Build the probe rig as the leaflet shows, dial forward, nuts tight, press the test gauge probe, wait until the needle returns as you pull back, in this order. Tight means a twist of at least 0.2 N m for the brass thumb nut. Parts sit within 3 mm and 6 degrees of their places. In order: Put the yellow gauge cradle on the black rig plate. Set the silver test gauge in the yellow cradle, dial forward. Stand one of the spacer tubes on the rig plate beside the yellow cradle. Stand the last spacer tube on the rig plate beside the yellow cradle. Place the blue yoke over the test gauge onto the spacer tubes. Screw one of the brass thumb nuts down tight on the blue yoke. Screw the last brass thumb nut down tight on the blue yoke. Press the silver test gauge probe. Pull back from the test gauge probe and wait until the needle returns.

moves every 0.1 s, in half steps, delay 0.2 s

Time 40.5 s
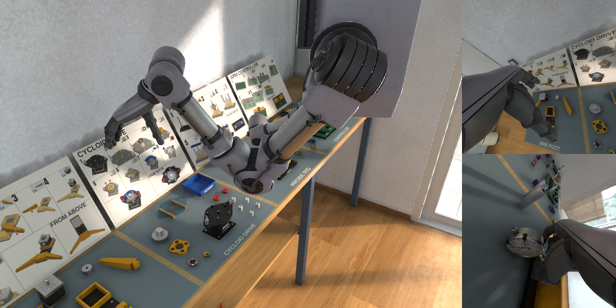C531 R546723603524593474574500568007t516531609i522563609m505543574r489540566l473538559e572632558 L433613455500600500599500490096t515512623i526395624m505394625r484394622l460398603e507627438

Rt500503500i500498500
Rt500506500i500495500
hold
Ri500495500
Rt500502500i500495500
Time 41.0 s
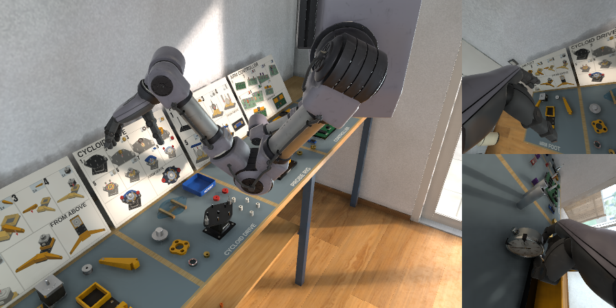C531 R546723603524593473574500567004t516533609i522560609m505543574r489540566l473538559e572632558 L433613455500600500599500490096t515512623i526395624m505394625r484394622l460398603e507627438

Rt500502500i500495500
Rt500500499i500499499
Rt501502497i500498497m500500498r500500498l500500498
Rt501504497i500497497m500500497r500500497
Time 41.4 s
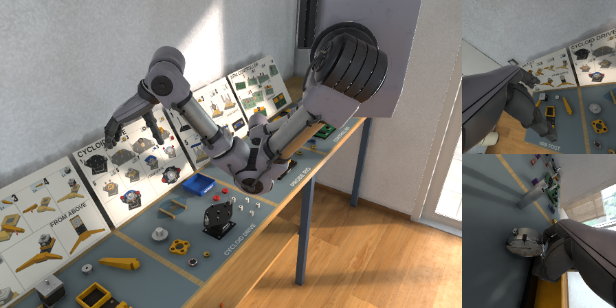C531 R546723603524593474574500567000t515536609i522555610m505543574r489540566l473538559e572632558 L433613455500600500599500490096t515512623i526395624m505394625r484394622l460398603e507627438

Rm500500497r500500497l500500497
Ri500496499m500500497r500500497
Rm500500497r500500497l500500498
Rm500500497r500500497l500500498
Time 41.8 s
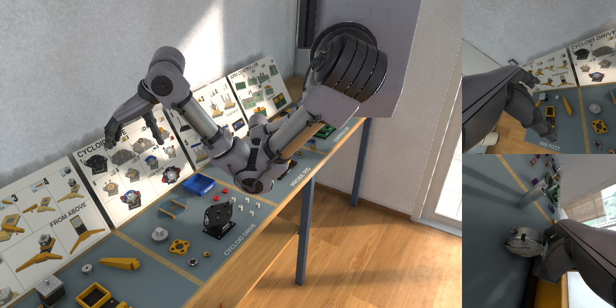C531 R546723603524593473574500567000t516537607i522555609m505543571r489540562l473538556e572632558 L433613455500600500599500490096t515512623i526395624m505394625r484394622l460398603e507627438

Rt501504499m500500497r500501497l500500498
R498498499
R497494501i500496498m500500497r500501498l500501498
R496486505
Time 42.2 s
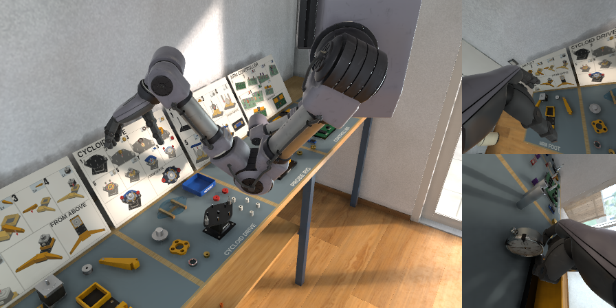C531 R546722603524593473574500567000t516537608i522554609m505544567r488541558l473538554e572632558 L433613455500600500599500490096t515512623i526395624m505394625r484394622l460398603e507627438

R494480506t500505498m500500497r500501498l500501498
R492476506
R489474507
R489474509i500495498m500502499r500501499l500501499
